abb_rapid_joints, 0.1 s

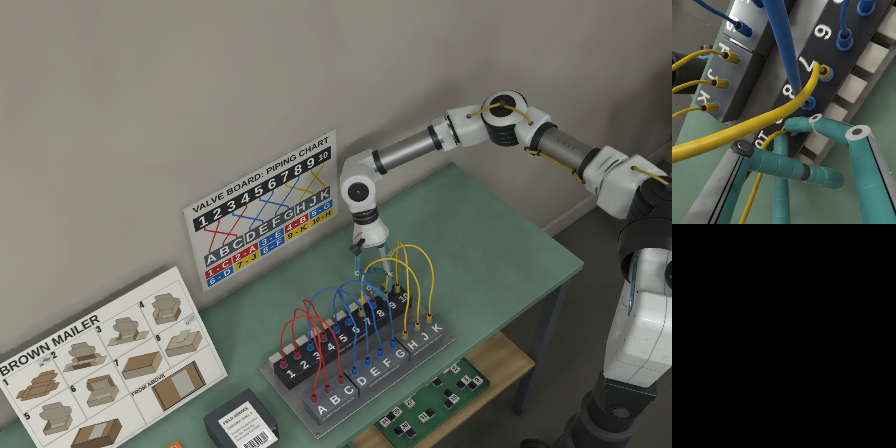R joints 90 36 -115 67 -60 78 -123, 546 -158 84, -32 23 -92, 75 -53 -39, 35, tips 0 53 155, 8 3 200, -9 1 199. Torso joints 398. Base. Camera 271 938 1565, 23 -63 -74, -95 -32 -2
MoveAbsJ [90.1,36.3,-114.6,66.6,-59.6,78.0,-122.8], vmax, fine, tool0;
g_MoveTo 34.7;
Set_thumb [0.0,53.1,154.6];
Set_index [8.5,2.7,199.6];
Set_middle [-9.2,1.4,199.1];
Set_torso [398.0];
Set_base [0.0,0.0,0.0];

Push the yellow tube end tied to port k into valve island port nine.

MoveAbsJ [89.3,36.1,-114.7,65.9,-59.7,77.5,-123.3], vmax, fine, tool0;
g_MoveTo 38.7;
Set_thumb [0.0,53.0,154.6];
Set_index [3.5,11.7,201.6];
Set_middle [-2.2,13.4,200.1];
